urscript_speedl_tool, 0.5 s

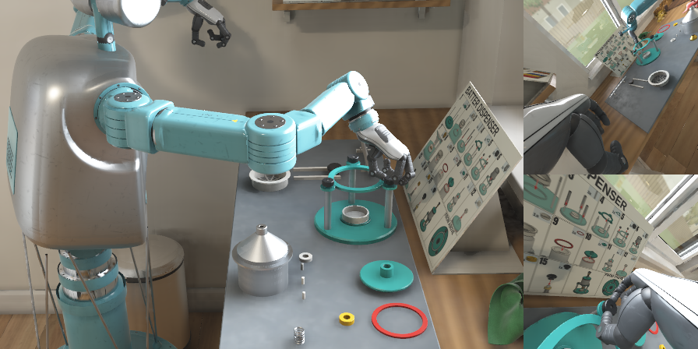R 254 735 1411, 0 100 1, 77 1 -64, 10, tips 17 29 106, 18 64 108, 7 44 63. L -157 592 1976, -1 100 0, -95 -1 30, 20, tips 17 -23 106, 17 -71 108, 6 -44 74. Base. Camera 865, -1 45 89, 100 3 0

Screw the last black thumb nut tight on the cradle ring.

speedl(in_tool([0.000, -0.002, -0.001, 0.00, 0.00, 0.71]), a=5) # right
rq_move(255) # right
set_thumb([0.000, 0.000, 0.000]) # right
set_index([0.000, 0.000, 0.000]) # right
set_middle([0.000, 0.000, 0.000]) # right
speedl(in_tool([0.000, 0.000, 0.000, 0.00, 0.00, 0.00]), a=5) # left
rq_move(201) # left
set_thumb([0.000, 0.000, 0.000]) # left
set_index([0.000, 0.000, 0.000]) # left
set_middle([0.000, 0.000, 0.000]) # left
set_base([0.000, 0.000, 0.000])
